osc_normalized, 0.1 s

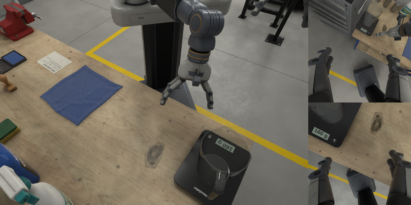R 662 -80 121, 26 -17 -95, -25 -96 11, 126, tips 0 -77 144, 12 77 145, -12 76 145. L 569 199 330, 45 -31 -84, -34 -93 15, 126, tips 0 75 145, 12 -74 147, -12 -74 147. Camera 1034 -235 615, -62 8 -78, 16 99 -3

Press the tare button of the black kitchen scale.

[-0.053, -0.009, 0.042, 0.018, -0.012, 0.044, -1.00, 0.000, 0.000, 0.000, 0.000, 0.000, 0.000, 0.000, 0.000, 0.000, 0.000, 0.000, 0.000, 0.000, 0.000, 0.000, -1.00, 0.000, 0.000, 0.000, 0.000, 0.000, 0.000, 0.000, 0.000, 0.000]
